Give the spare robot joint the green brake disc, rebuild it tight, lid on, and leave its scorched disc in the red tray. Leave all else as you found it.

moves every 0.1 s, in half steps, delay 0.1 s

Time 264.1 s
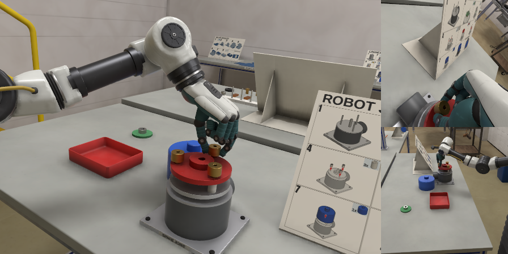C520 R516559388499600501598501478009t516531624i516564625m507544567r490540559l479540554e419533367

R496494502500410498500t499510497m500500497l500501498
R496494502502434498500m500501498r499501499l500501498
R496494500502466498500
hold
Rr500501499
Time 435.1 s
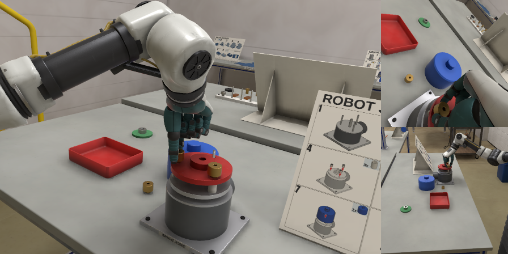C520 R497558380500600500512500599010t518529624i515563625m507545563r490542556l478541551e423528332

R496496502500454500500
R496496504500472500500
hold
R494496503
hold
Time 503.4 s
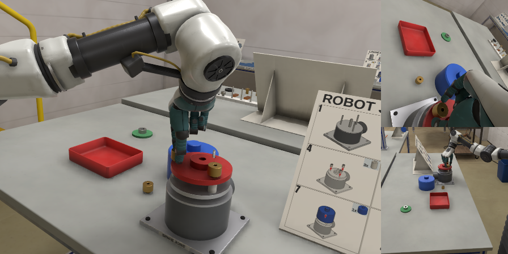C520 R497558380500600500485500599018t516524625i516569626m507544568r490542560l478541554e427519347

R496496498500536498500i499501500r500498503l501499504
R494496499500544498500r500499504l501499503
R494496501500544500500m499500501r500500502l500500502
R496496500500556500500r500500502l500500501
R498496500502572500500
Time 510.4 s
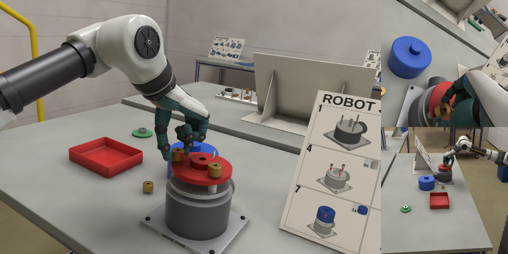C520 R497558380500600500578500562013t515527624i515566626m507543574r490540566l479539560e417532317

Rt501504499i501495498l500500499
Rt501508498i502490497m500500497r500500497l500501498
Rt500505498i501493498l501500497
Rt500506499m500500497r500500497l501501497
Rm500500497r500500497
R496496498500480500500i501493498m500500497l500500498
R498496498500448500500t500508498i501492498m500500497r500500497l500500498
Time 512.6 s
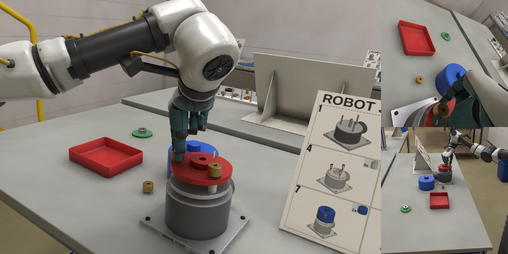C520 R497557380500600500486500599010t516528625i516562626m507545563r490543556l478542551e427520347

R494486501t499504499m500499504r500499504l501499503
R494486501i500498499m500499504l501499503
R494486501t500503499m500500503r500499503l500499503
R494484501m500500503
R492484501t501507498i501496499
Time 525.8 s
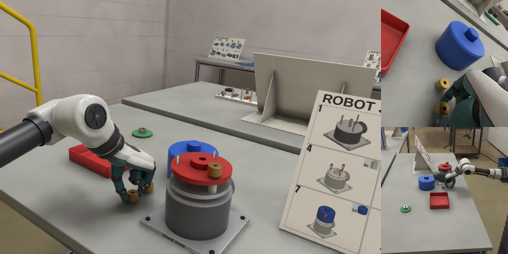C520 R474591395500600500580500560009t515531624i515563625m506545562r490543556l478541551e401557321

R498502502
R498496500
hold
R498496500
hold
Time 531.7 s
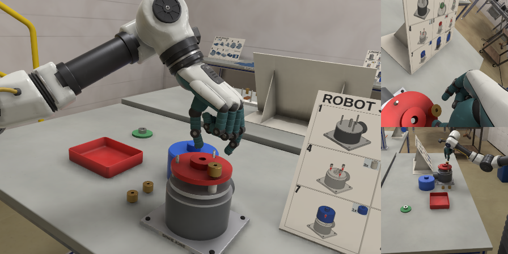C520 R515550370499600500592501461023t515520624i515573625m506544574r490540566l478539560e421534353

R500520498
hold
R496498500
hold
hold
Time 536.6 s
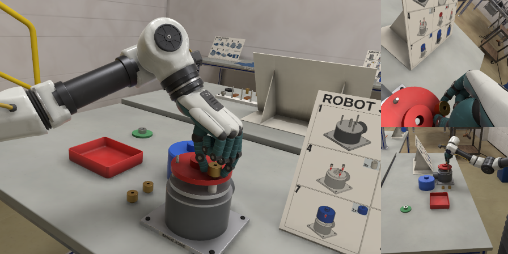C520 R515559368500600500592500460010t515529624i516565625m506544567r490541560l479541554e420538351

Rt501508498i501491498r500501499l500500499
Rt501516496i502483495
Rt502525491i504475490m500500499r500500499l500500499
Rt503527490i505473489m500500498r499501498l500501498
Rt504529488i506471487
Rt504530487i506469486m500501498r500501498
R496494498500498500500t505534484i507466483l500500499
R496494498500488500500t506536482i508464480
R496494498500474500500m500500499
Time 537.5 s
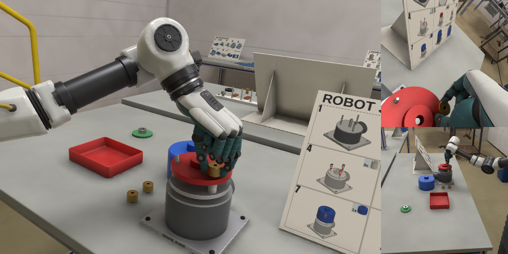C520 R515559368499600500592500461008t515532624i515563625m506545563r490543556l478542551e420538351

R496494498500466500500
R496494498502466500500
R496494500502478500500
Rt501535483
hold
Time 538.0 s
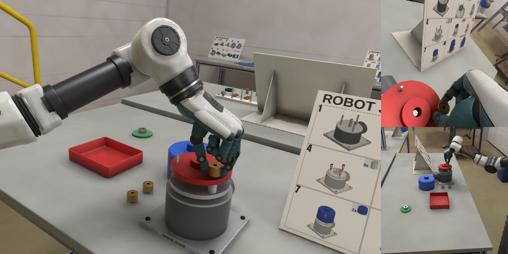C520 R515559368499600500599501483007t519532624i515563625m507545563r490543556l478542551e419539343

hold
R496494500500490500500
R496494500500482500500t499535483i507464481
hold
R496494502502494500500
hold
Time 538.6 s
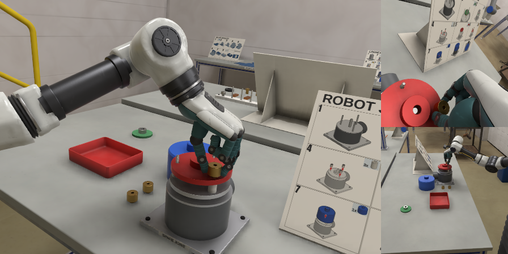C520 R515559368499600500600501491007t520532624i515563625m507545563r490543556l478542551e419538340

hold
R496494500500490500500t497535483i507463480
R496494500500482500500
R496494500500484500500
hold
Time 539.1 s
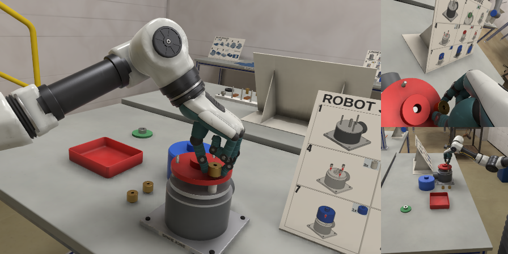C520 R515559368499600500600501497007t520532624i515563625m507545563r490543556l478542551e420538338

hold
R496494500500488500500t495535483
R496496500500480500500
hold
R496496500502492500500
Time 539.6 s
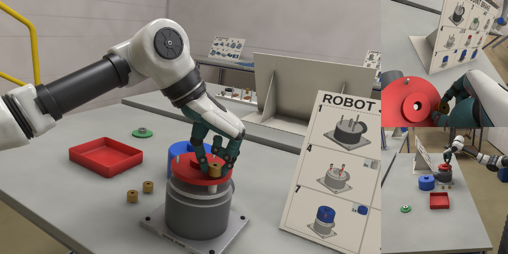C520 R515559368499600499600501505007t521532624i515563625m507545563r490543556l478542551e420537336

Rt493534483
hold
hold
R496496502500488500500
R494496503500480500500t492534483
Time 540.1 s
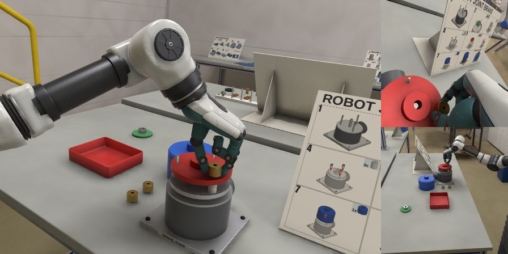C520 R515559368499600500600501508007t521532624i515563625m507545563r490543556l478542551e420537335

R494496503500482500500
hold
R499494488
Rt509535483i504474485
Ri501494498
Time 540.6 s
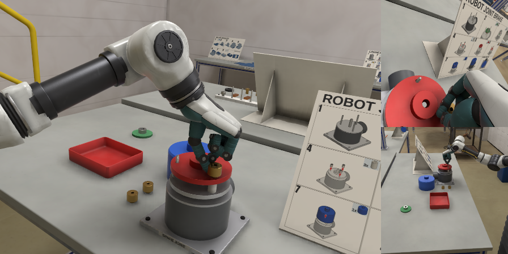C520 R513560371498600500598501518000t512542620i521531610m507545562r490543556l478542551e420537334

Ri500500503
R511492489498486498500t505526487
R500498500500500500500t500492504i494529515m500498512r500497510l501497509
Rt501490505
Rt500489504
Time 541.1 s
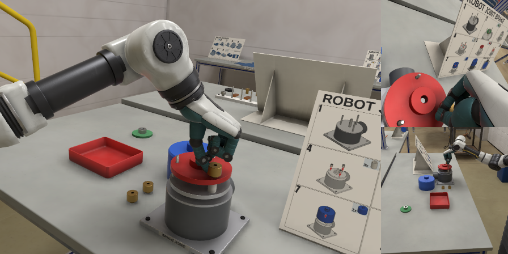C520 R512560370498600501598502519000t514545621i521532613m507543568r490541561l479539555e420536332

Rt501487504
R506498495t503485504
Rt504487503
R502496496t507494502i496523509
R502490496t507498501i495527510
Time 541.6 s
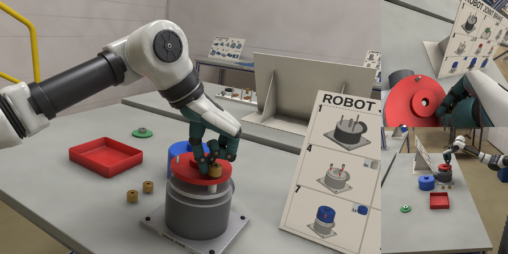C520 R513559371498600501598502519000t508536624i520538617m507543574r490540566l479539560e420537333

R502486498i495531510
R502484496i495532509
R503484492i495531507
R505484489t500501500i496525504
R499482494i499503500
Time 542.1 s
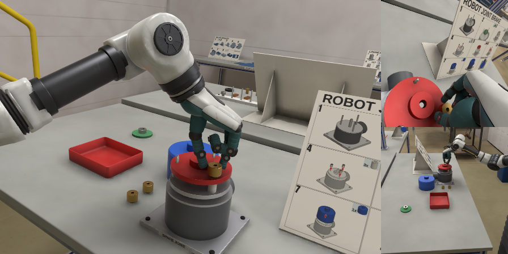C520 R513557370498600501598502518009t515534625i514573628m507543574r490540566l479539560e420536334

R496480498i502487498
R496478498i502483497
R498482500
R498486498
Ri500498500
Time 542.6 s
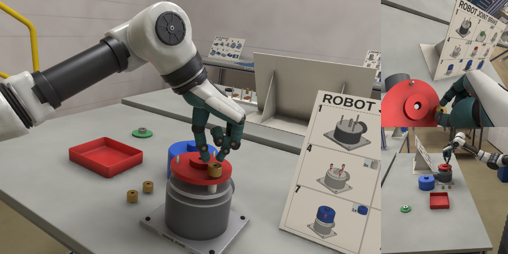C520 R514553370498600501598501518002t515535625i516560625m507543574r490540566l479539560e421534335

hold
hold
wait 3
Rt500497500i500505501m499500502
Rt500484502i499519502m499500515
Rt500468502i504531502m498517538
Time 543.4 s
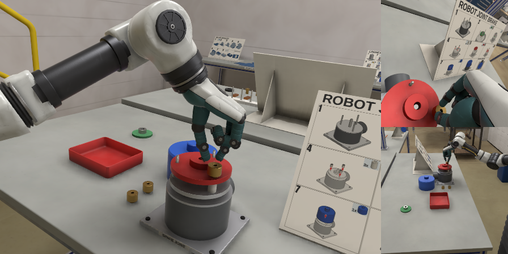C520 R514553370498600501598502518003t515534625i516561626m506543576r490540566l479539560e421534335

Rt500460499i504535500m499549547
Rt500467496i504528497m500560533
Ri506518496m502540512
Rm502522500
Ri503503499
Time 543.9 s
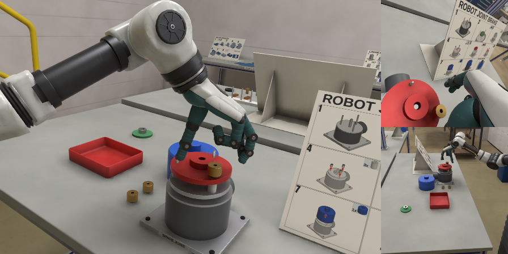C520 R514553370498600501598502518096t515489623i522604625m506599625r490540566l479539560e421534335

Rt500503501i501496501m500496500
R498498498500510500500t500511501i500484501m500488500
R498498496500522500500m500488500
R496498498500530498500t500513500i500489500m500488500
R496496496498532498500t500511500i500489500m500488500
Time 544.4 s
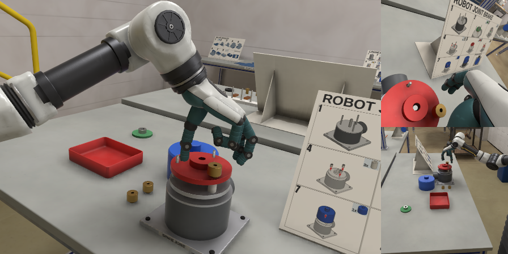C520 R514554370498600501600502509078t515498624i524590625m506593625r490540566l479539560e421535336

R498496496498532498500t500513500i500488500m500488500
R500498496500532500500t500513500i500488500m500488500
R500500496500532500500t500511500i500489500m500488500
R498498496498532498500t500510500i500495500m500495500
R498500496498530498500t500504500i500499500
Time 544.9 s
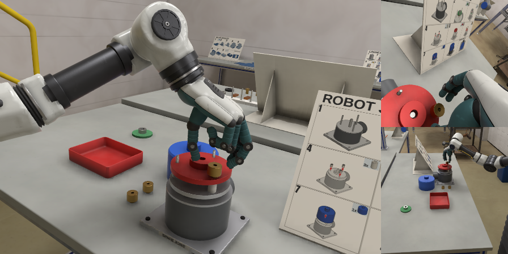C520 R514554369499600501598501481043t514516624i524574626m506574625r490540566l479539560e421536343

R498500496498526498500t501507499i500495499m500496499r500500499l500500499
R498502498500516500500t500501500i500498500m500497500r500501500
R496504498t501509498i499495499m500495498r500500499
R496506500500502500500t500500501i500501500m500500501r500500501
R496508498l500500501
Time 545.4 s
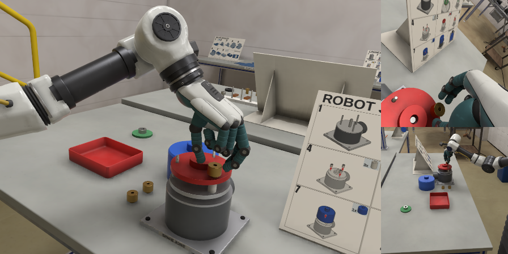C520 R515556368500600500594501466030t515525623i523570625m506570624r490540565l479539559e420537349

R496506500t500497501m500502501
R496506500t500499500
R496506500
R498506500
R498504500
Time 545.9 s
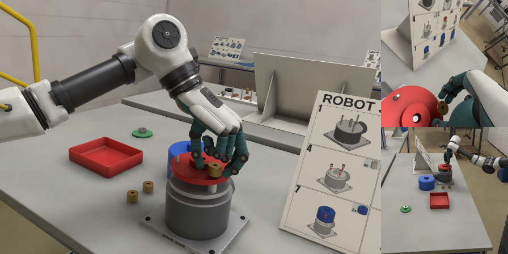C520 R514558368499600500594500466034t515522624i524571625m506571625r490540566l479539560e420538349

hold
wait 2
Rt500505500i500496500m500495500
hold
Rt500505500m500495500
Rt500504500i500496500m500496500
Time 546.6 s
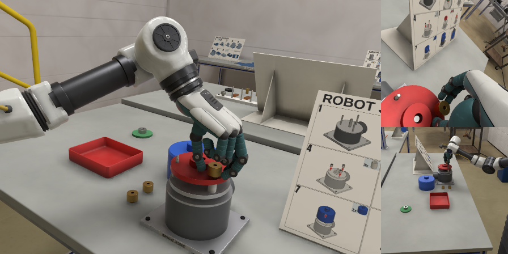C520 R515559368500600500594500466028t515526624i524568625m506568625r490540566l479539560e420538349

Rt500500499i500501500m500499500
Rt500505499i500499500m500498499r500500499l500500499
Rt500508498i500497499m500496498r500500497l500500497
Rt500507499m500496499l501500497
Rt500502500i500499500m500498500r500500497
Rt500502500r500500497l500500497
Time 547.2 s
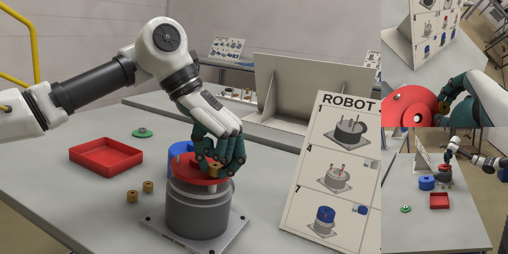C520 R515559368500600500594500466019t515531624i524565625m506564625r490540564l479539558e420538349

Rt501504499m500498499r500500497
Ri499499500r500500497l500501498
Rt501505499i500498500m500497499r500501498l500501499
Rt500505499l500501499
Rr500501498l500501499
Rt500506498i499498499m500496499l500501499
Rr499501498l500501499
hold
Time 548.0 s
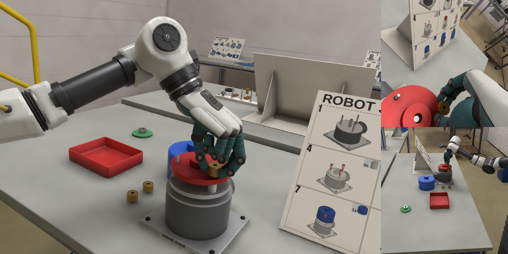C520 R515559368500600500594500466019t515531624i523565625m506564625r490541558l479541553e420538349

hold
Rt501508499i500497500
Rt502517495i500493498m499492497r500500501
Rt503527490i499488496m499487494
Rt503529487i498486495m499485493r500501499l500500499
Rt504529488
Rt504531486i497486495m500485493r500501498l500501499
Rt505534483i497484494m500483492l500501499
Rt506538480i497482493m500481490
Rt506539479i497481493m499480490
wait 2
